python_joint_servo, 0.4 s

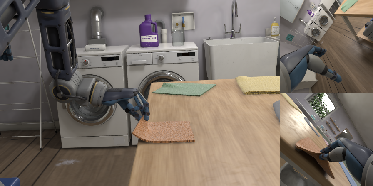R joints 19 46 11 114 84 -75 -23, 638 -404 45, 0 -56 -83, 1 -83 56, 0, tips 13 31 106, 21 41 105, 7 43 106, -9 34 51. L joints 2 9 31 116 134 -29 -117, 641 -41 215, 0 0 -100, -100 0 0, 81, tips 13 10 103, 18 -89 104, 3 -89 105, -11 -90 102. Torso joints 523. Camera -290 -481 318, 97 9 -22, 7 -100 -6
right.servo_j([0.333, 0.804, 0.192, 1.988, 1.459, -1.316, -0.396])
right.gripper.move(0.000)
right.move_thumb(0.013, 0.031, 0.106)
right.move_index(0.021, 0.041, 0.105)
right.move_middle(0.007, 0.043, 0.106)
right.move_ring(-0.009, 0.034, 0.051)
left.servo_j([0.031, 0.161, 0.535, 2.032, 2.339, -0.512, -2.045])
left.gripper.move(0.081)
left.move_thumb(0.013, 0.010, 0.103)
left.move_index(0.018, -0.089, 0.104)
left.move_middle(0.003, -0.089, 0.105)
left.move_ring(-0.011, -0.090, 0.102)
torso.move(0.523)

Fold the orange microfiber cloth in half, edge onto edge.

right.servo_j([0.554, 0.683, 0.278, 1.930, 1.576, -1.020, -0.691])
right.move_thumb(0.014, 0.051, 0.100)
right.move_index(0.019, 0.035, 0.103)
right.move_middle(0.005, 0.034, 0.102)
right.move_ring(-0.009, 0.035, 0.048)
left.servo_j([0.030, 0.161, 0.535, 2.033, 2.337, -0.511, -2.043])
